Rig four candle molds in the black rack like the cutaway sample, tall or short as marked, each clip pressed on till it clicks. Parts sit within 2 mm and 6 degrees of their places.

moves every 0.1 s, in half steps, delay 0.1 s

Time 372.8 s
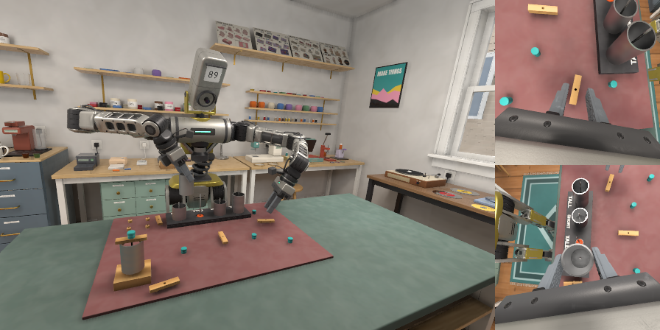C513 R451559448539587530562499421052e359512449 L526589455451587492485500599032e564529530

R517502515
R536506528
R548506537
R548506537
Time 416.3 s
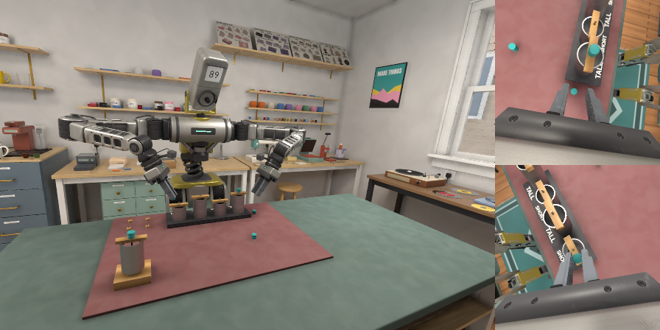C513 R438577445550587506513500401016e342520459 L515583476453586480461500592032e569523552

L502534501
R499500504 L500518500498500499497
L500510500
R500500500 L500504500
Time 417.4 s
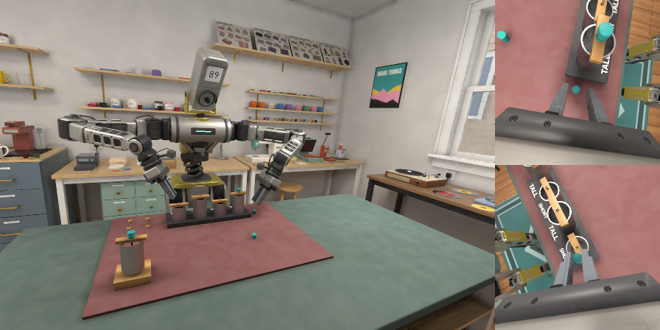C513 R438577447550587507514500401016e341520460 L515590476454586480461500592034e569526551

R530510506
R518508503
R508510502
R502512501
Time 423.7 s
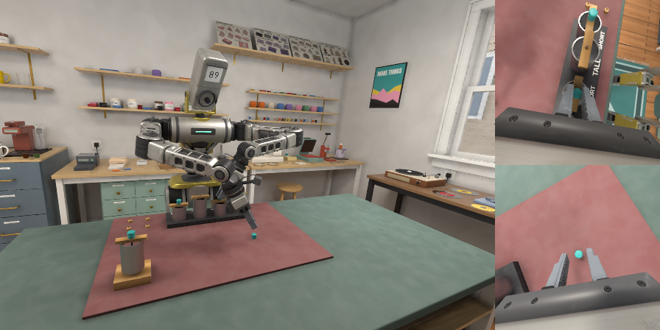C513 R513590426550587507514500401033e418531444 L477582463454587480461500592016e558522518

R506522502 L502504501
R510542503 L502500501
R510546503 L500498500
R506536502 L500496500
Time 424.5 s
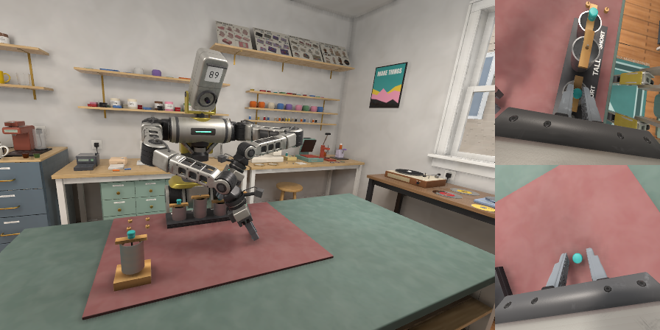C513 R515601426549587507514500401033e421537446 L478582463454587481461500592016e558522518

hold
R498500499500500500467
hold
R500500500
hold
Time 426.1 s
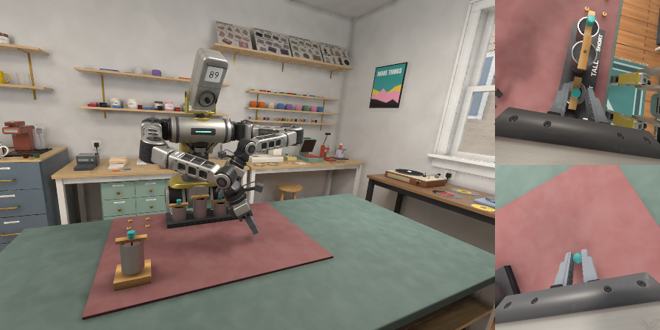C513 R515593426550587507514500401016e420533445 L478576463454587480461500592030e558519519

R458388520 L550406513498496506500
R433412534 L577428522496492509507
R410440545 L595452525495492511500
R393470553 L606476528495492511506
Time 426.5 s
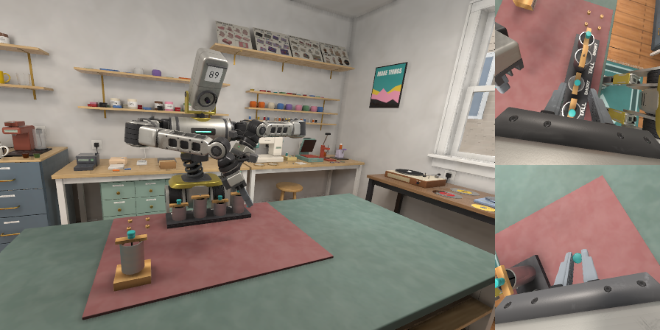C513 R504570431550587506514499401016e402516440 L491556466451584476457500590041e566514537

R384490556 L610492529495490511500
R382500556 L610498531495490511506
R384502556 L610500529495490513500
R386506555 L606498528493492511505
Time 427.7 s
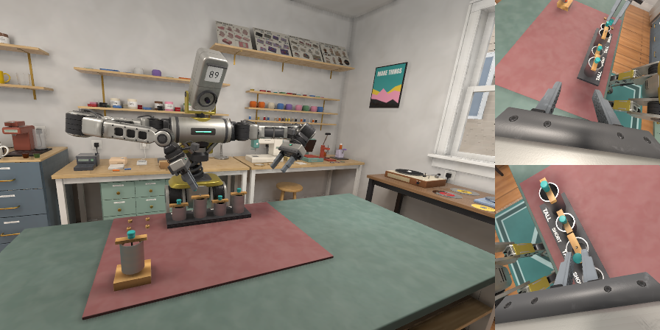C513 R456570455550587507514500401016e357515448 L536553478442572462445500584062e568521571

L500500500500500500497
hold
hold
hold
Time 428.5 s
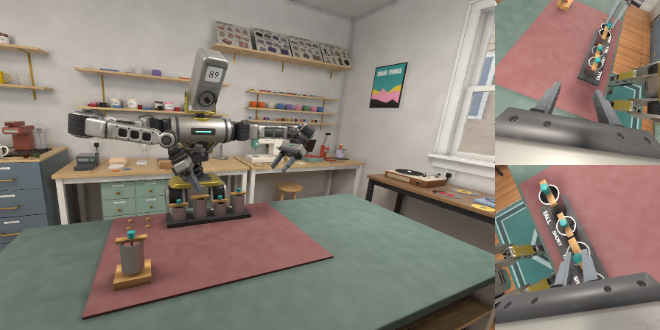C513 R460572456549587507514500401016e361515447 L536553478442572462445500584060e568521571

R508508500 L498500499
R502512501
R499516502
R499516502
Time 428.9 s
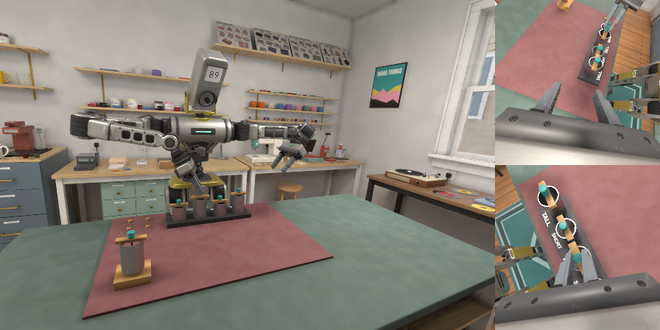C513 R462574456550587507514500401016e363516445 L536553478442572462445500584060e568521571

R500514500
R500512500
hold
hold
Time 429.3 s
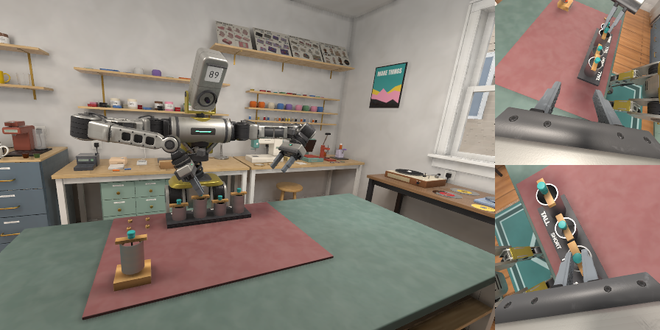C513 R462576456550586507514500401016e363517445 L536553479442572462445500584060e568521571

R498506499
R498502499
R500498500
hold
hold
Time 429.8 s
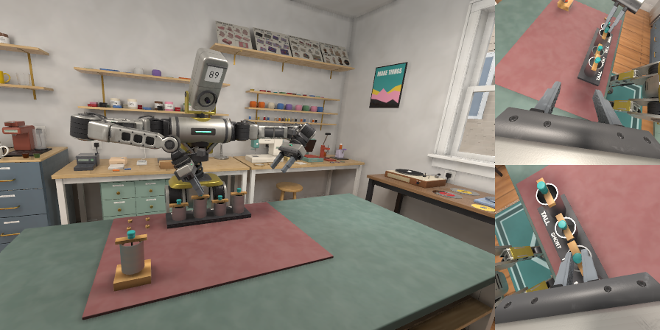C513 R462576456550587507514500401016e363517445 L536553478442572462445500584060e568521571

R500502500
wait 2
R500502500500500500515
R500502500500500500513
hold
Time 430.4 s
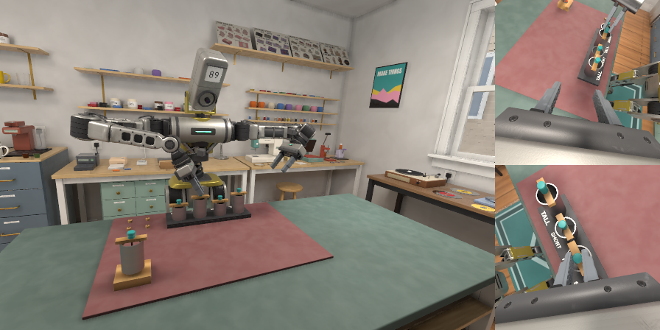C513 R462576456549587507514500401031e363517445 L536553478442572462445500584060e568521571

hold
R500488500
R500466500
R491436494
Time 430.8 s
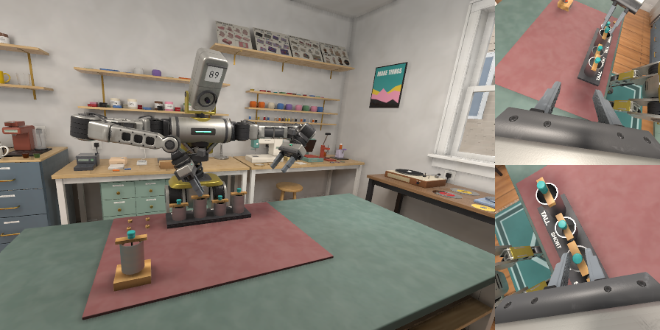C513 R462575456550587507514500401029e363517445 L536553478442572462445500584060e568521571

R477410486501498498506
R452410471502498494509
R425434456503496488500e414496554
R404462442504494486507
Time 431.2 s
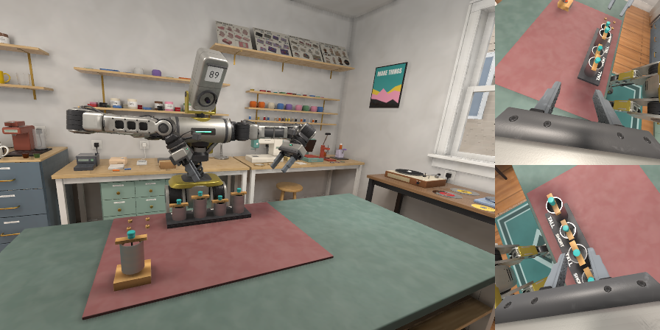C513 R457559453551586508515500401038e356512449 L536553478442572462445500584060e568521571

R396484438502494486500
R393498437502494486506
R393500435504494486500
R396500438504496486506
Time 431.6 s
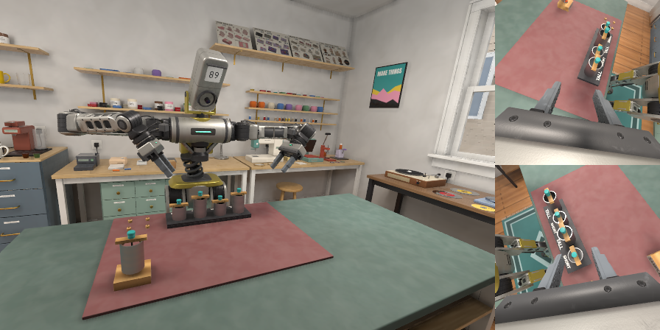C513 R435554440560580511519500402051e337517464 L536553478442572462445500584060e568521571

R402498441503496488500
R418500452503496490503
R443500464500496494500
R466500479499498496500
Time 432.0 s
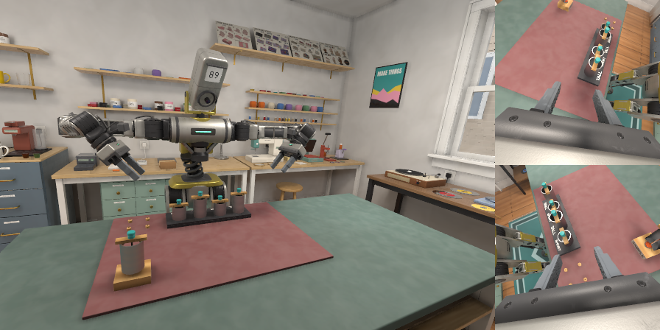C513 R415553428567573515522501402060e330520473 L536553478442572462445500584060e568521571

R482500489
hold
R499500498
hold
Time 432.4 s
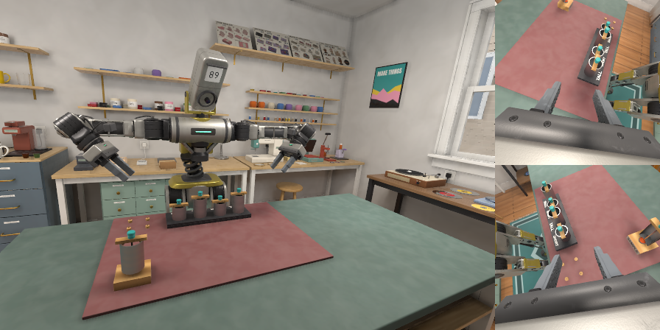C513 R410553425568572515523500403060e330521474 L536553478442572462445500584060e568521571

R500500500
hold
hold
hold
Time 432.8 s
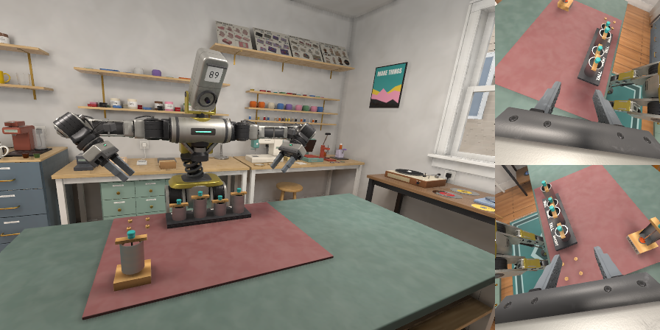C513 R410553425568572515523500403060e330521474 L536553478442572462445500584060e568521571

hold
hold
hold
hold
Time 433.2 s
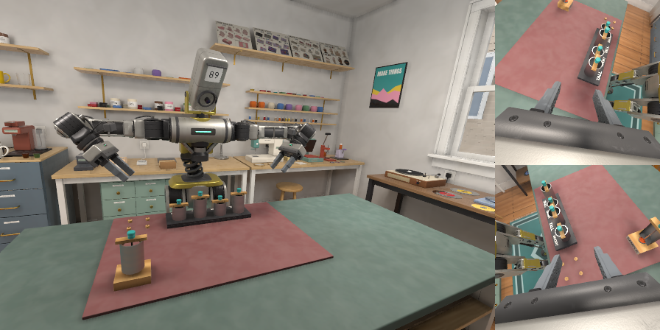C513 R410553425568572515522500403060e330521474 L536553478442572462445500584060e568521571

done
